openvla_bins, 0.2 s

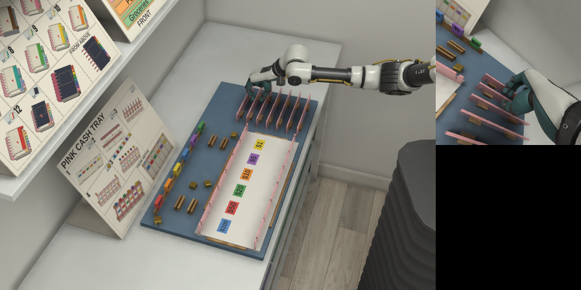R 138 -168 1837, -6 68 73, -93 -30 20, 14, tips 15 32 124, 24 61 125, 6 61 125, -10 40 66, -21 39 59. Base. Camera 1261, -2 -71 -70

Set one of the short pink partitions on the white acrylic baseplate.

110 115 147 125 125 126 36 128 128 128 128 128 128 128 128 128 128 128 128 128 128 128 128 128 128
